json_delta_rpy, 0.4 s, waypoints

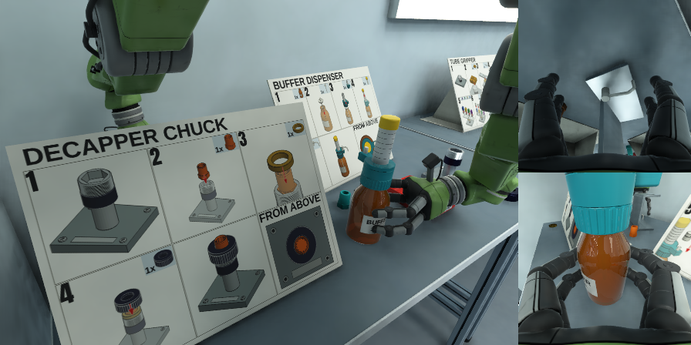R 246 -186 64, 45 87 -20, 89 -46 0, 61, tips 19 -39 147, 18 38 146, -18 38 146, -18 -39 146. L 601 128 44, -18 -13 -97, 59 -80 0, 126, tips 18 74 147, 18 -74 147, -18 -74 147, -18 74 146. Base. Camera -30 292 402, 71 -52 -46, -58 -81 3

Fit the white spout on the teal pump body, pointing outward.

{"right": {"position": {"x": 0.1, "y": 0.0, "z": 0.4}, "rotation": {"roll": 0.1, "pitch": 0.0, "yaw": 0.0}, "grip": 0.37, "thumb": {"thumb_x": 0.2, "thumb_y": 25.0, "thumb_z": -6.0}, "index": {"index_x": -1.0, "index_y": -38.0, "index_z": -12.0}, "middle": {"middle_x": -1.0, "middle_y": -37.9, "middle_z": -12.0}, "ring": {"ring_x": -1.0, "ring_y": 38.1, "ring_z": -11.0}}, "left": {"position": {"x": -1.4, "y": -1.9, "z": -6.7}, "index": {"index_x": 0.0, "index_y": 0.1, "index_z": 0.1}, "middle": {"middle_x": 0.0, "middle_y": -0.7, "middle_z": -0.7}, "ring": {"ring_x": 0.0, "ring_y": 0.0, "ring_z": -0.4}}}
